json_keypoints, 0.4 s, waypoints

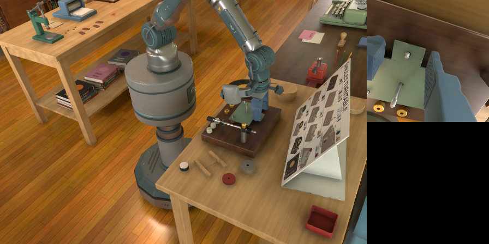R 506 -344 77, 0 1 -100, -32 -95 -1, 55. Base. Camera 540 -1332 876, -25 73 -63, 97 24 -10
{"arm": {"points": [506.1, -345.0, 197.5, 518.5, -308.8, 77.7, 494.2, -379.9, 77.3]}, "base": [0.0, 0.0, 0.000]}

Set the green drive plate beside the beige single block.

{"arm": {"points": [507.0, -342.7, 197.0, 519.3, -306.5, 77.2, 495.1, -377.6, 76.8]}}
